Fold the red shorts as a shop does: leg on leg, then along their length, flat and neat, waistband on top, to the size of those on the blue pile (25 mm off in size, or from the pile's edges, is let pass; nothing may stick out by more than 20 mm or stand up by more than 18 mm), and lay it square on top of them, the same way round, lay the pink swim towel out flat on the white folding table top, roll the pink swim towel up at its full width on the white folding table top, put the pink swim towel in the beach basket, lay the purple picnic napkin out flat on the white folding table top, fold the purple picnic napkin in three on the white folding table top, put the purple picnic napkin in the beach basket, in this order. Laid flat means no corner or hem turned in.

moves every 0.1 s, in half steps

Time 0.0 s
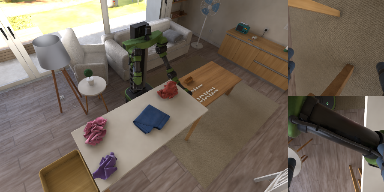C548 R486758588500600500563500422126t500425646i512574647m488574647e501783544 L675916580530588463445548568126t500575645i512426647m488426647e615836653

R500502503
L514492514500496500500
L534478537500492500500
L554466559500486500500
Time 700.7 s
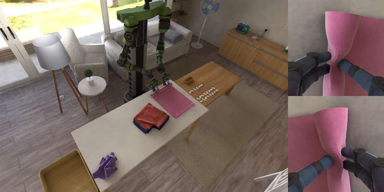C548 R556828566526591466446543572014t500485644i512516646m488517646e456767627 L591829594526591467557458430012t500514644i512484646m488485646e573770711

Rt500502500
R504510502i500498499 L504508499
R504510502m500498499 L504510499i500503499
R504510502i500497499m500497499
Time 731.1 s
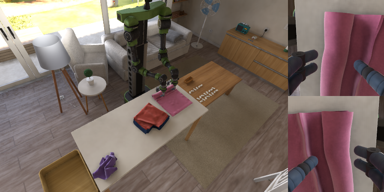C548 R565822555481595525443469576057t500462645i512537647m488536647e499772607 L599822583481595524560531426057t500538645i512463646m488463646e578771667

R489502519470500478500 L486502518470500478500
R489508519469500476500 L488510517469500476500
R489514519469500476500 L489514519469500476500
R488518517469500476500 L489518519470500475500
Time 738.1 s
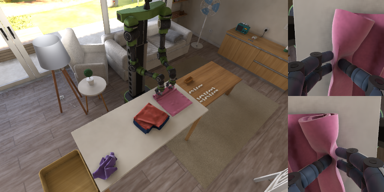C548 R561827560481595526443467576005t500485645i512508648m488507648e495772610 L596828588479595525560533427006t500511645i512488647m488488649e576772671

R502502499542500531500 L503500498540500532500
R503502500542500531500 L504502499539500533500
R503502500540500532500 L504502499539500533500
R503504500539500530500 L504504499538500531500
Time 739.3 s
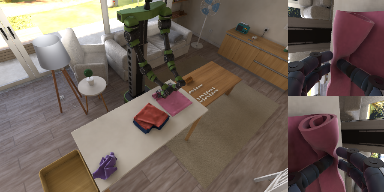C548 R560826560448550570470413540004t500487645i512509648m488508649e524759584 L595827589446550567532586461005t500510645i512487648m488487649e592755635

hold
hold
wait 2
L501502502
hold
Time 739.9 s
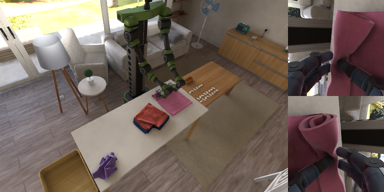C548 R560826561448550570469413540004t500487645i512509648m488508649e524759584 L595826589446550567532586461006t500510645i512487648m488487649e592755635

hold
hold
R505506496495500497500t500504499i500493497m500493496 L503506498495500497500t500497499i500505497m500508496
R508510494488500491500t500497500i500503498m500503498 L506508495488500491500t500505500i500498498m500500497
R509512493483500488500t500490501i500513499m500513498 L509512493483500488500t500513501i500491499m500491498
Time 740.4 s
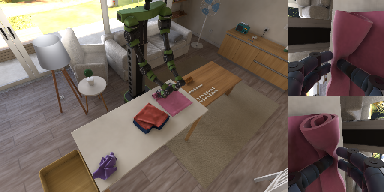C548 R561826560449553568468415542005t500487645i512510648m488509649e523759585 L595827588447553566534585459007t500511645i512486647m488487648e592756637

R509512493479500486500t500487501i500515498m500516498 L509510493480500485500t500515501i500489499m500488498
R509506493472500481500t500487501i500514499m500516499 L509506493474500480500t500515501i500489500m500488499
R508500494466500476500t500494500i500511498m500512498 L506500495469500474500t500511500i500494500
R505494496461500470500i500504500m500507499 L505494496462500469500t500504500m500498500
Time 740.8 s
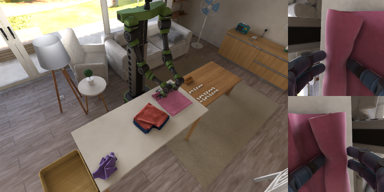C548 R562828558455567560460425553035t500474646i512526646m488526647e517764591 L597828587453567558542574448035t500527646i512475646m488475646e588762644

R503492498461500470500i500500501m500501500 L504492499462500469500t500500499
R503494498473500478500t500501500i500500501m500501501 L504494499473500478500t500499500
R504498499484500490500t500504499i500498499m500497500 Lt500496499i500503499m500503499
Rt500506499i500496499m500495500 L503502498495500497500t500495499i500504499m500504499
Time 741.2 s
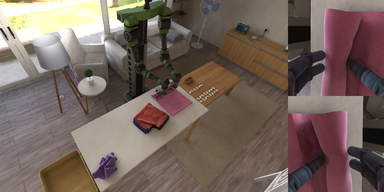C548 R562826558466581547451442565036t500475645i512527647m488528646e509768599 L597827586463581545551558437035t500527645i512475646m488475646e583767655

Rt500499500i500498500m500497500 L503504498t500499500i500501500m500501500
R503502500500500500500t500501500i500498500m500499500 Li500498501m500499501
R503502500t500503500i500497500m500498500
Rt500503500i500498500m500499500
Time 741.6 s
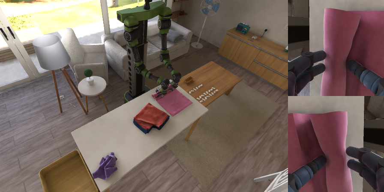C548 R562826558466582546451443565030t500477645i512524646m488525646e508769599 L597827586464582544552557436033t500526645i512476647m488476647e583767655

hold
Ri500499500
R503502498499500498500 L503504500499500498500t500504501i500497500m500496500
R506502495488500491500t500497500i500502500m500502500 L506502495488500491500t500512501i500488500m500488500
R511500489475500481500t500489501i500509501m500508501 L511500491475500481500
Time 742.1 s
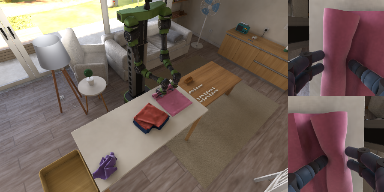C548 R563826558467583545450444566028t500479645i512523646m488524646e508769600 L597827586465583543552556436041t500530646i512472647m488472647e582767656

R514500486465500474500t500484500i500514500m500512500 L514498486466500473500t500508500
R515498483459500471500t500486500m500511500 L516498485460500468500
R518496481458500469500 L518496481460500468500
R521492478460500468500 L521492478460500468500
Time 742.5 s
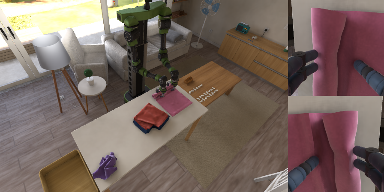C548 R565826555480594526443467576056t500463645i512536647m488536647e500771606 L599826583479594525560533427057t500538646i512463647m488464647e578771666

R523490477460500468500 L523490477460500468500
R523488477460500468500 L523488477460500468500
R521488478458500469500 L521488475458500467500
R522488480459500471500 L521488475460500468500
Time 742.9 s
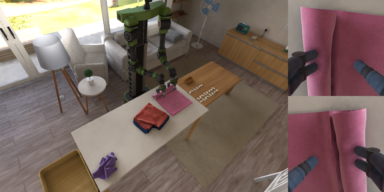C548 R568824550498600504440495580058t500462645i512537646m488537647e492773613 L603824579497600503563505423057t500538646i512463647m488464647e575772675

R516492485470500478500 L516492482471500477500
hold
L506502495493500495500
L504504499
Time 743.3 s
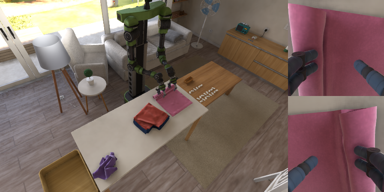C548 R570822548507599491440512579058t500462645i512537646m488537647e487773616 L605823576507599491563488423057t500538646i512463647m488464647e573773680

hold
hold
R502486503495500497500 L496486511495500497500
R498470507489500493500 L488472520491500492500
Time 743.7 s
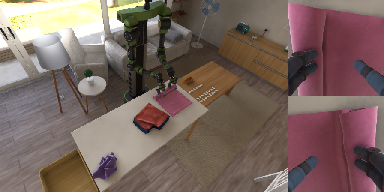C548 R570822548508599490440512579058t500462645i512537646m488537647e487773616 L605822576508599490563487423057t500538646i512463647m488464647e573773681

R489470519487500490500 L479472532487500490500
R480482529486500488500 L474484538487500490500
R474496538486500488500 L473496539487500490500
R473504539486500488500 L473504539487500490500
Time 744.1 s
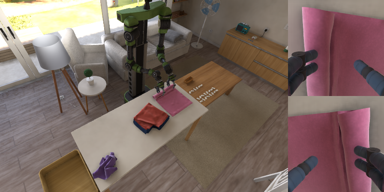C548 R568818551513598484441521578058t500462645i512537646m488537647e479773621 L601818581513598484562479424057t500538646i512463647m488464647e571773691

R477514536487500490500 L476514534486502488500
R482524529485500491500 L480522529486502488500
R486532524485500491500 L486530524486500488500
R487536523484500490500 L488536520486500488500
